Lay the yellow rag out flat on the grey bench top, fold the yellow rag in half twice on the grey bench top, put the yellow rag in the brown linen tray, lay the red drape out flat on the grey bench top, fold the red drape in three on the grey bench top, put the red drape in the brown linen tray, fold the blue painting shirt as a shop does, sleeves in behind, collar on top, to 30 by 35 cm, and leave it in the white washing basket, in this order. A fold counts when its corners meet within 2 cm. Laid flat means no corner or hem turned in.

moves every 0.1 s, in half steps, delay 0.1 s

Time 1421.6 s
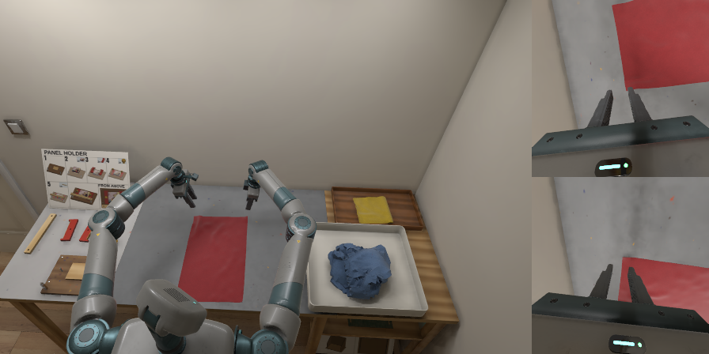C544 R483811519483598512495511401036e533746435 L419811522519598511497512401036e360750442

R482568478488496484500 L501572469485498519500
R483572477488496484500 L501576469488498519500
R488576478488498484500 L500578470488498519500
R492578482489498485500 L499574475489498515500
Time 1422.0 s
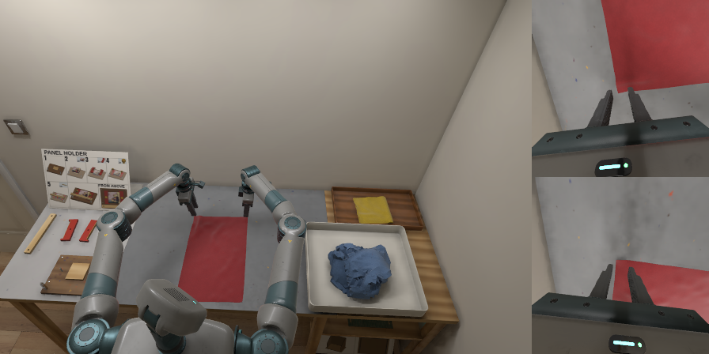C544 R480821517491599505497505400036e526749436 L419821518509599505497505400036e364753443

R495566487491498489500 L499562483492498512500
R498546490495498493500 L498544490
R500526492 L500524494
R500510494500500497500
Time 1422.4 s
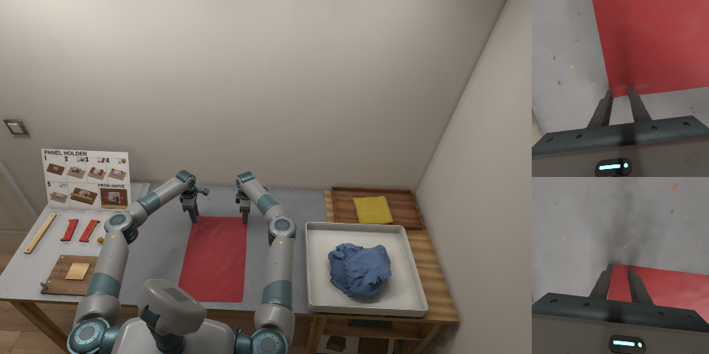C544 R479832515497600500498500400036e518755437 L419832516503600500498500400036e370758444

L498502496499500501500
R500498497
hold
hold
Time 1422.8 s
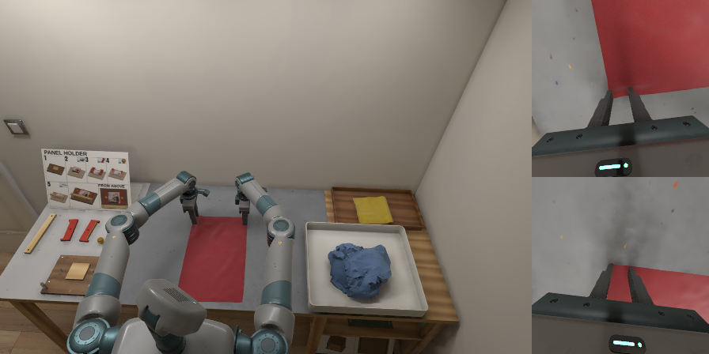C544 R479833515498600500498500400036e517756437 L418832516503600500498500400036e370758444

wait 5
R503500497
R503502497 L500502497
R501506496 L500506497
R500506497 L500508497
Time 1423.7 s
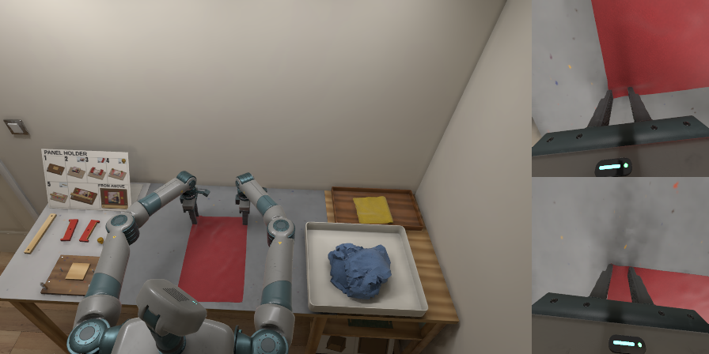C544 R480833515497600500498500400036e517756437 L418833516503600500498500400036e371759444

R498508496 L500508497
R500508497 L501508499
R500510494 L501508499
hold
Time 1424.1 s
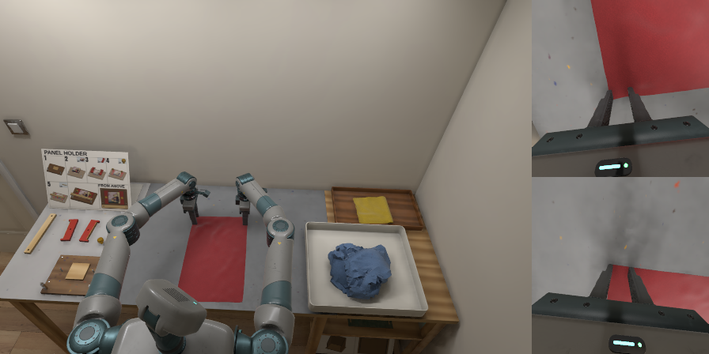C544 R480833515498600500498500400036e517756437 L418834516503600500498500400036e371759444

hold
hold
hold
R500508497499500501500
